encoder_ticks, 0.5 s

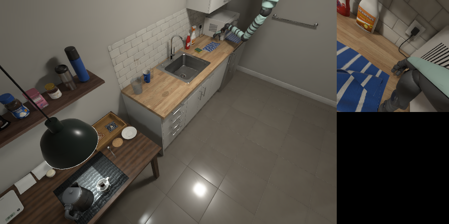R joints 26 16 86 -33 -65 12, 535 -156 220, -2 0 -100, 100 -7 -2, 84, tips 15 -3 125, 25 96 125, 5 96 125, -15 96 121, -38 95 107. Torso joints 533. Base. Camera -401 2166 1397, 40 -50 -77, -78 -62 -1
2348,2234,3030,1674,1303,2184,84,15,-3,125,25,96,125,5,96,125,-15,96,121,-38,95,107,533,0,0,2048

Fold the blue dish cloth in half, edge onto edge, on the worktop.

2289,2212,3006,1768,1328,2119,70,15,4,125,24,88,125,5,87,125,-14,88,121,-37,90,109,533,0,0,2048
